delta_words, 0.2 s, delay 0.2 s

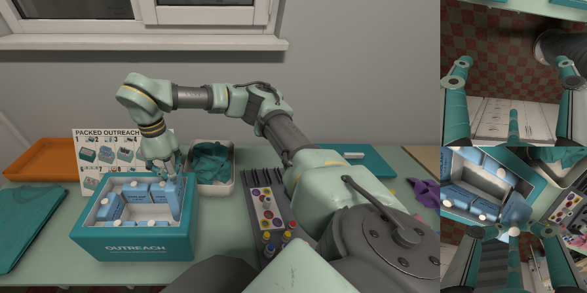R -139 417 350, 11 99 -7, 99 -11 1, 15, tips 0 -15 145, 14 8 146, -13 7 145. L -603 187 -68, 0 100 0, 79 0 62, 142, tips 0 82 147, 71 -41 147, -71 -41 147. Base. Head -38 41. Camera 729, 0 66 75, 100 0 0

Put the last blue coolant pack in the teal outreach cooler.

R right 2 down 12 near 5 tipaway 2 close 2t501523486i471481477m528485479 L right 0 B500500500 E501500
